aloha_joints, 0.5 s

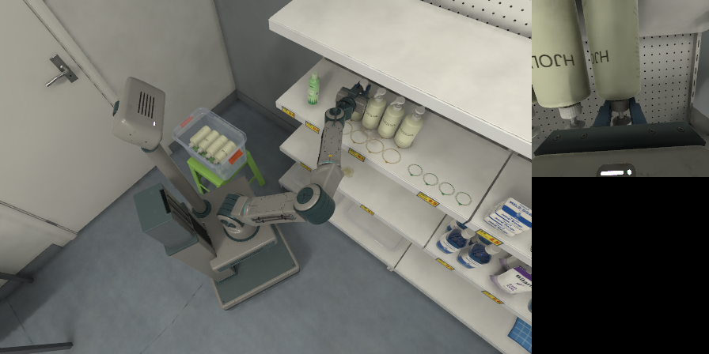R joints 49 51 89 105 -148 25 100, 718 160 1057, 89 45 -11, -45 89 0, 28. Torso joints 329. Base. Camera 83 -446 1890, 13 45 -88, 90 -43 -9
[0.854, 0.887, 1.557, 1.828, -2.580, 0.438, 1.740, 0.25, 0.329, 0.000, 0.000, 0.000]

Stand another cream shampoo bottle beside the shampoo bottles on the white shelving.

[0.816, 0.840, 1.543, 1.841, -2.532, 0.590, 1.767, 0.16, 0.329, 0.000, 0.000, 0.000]
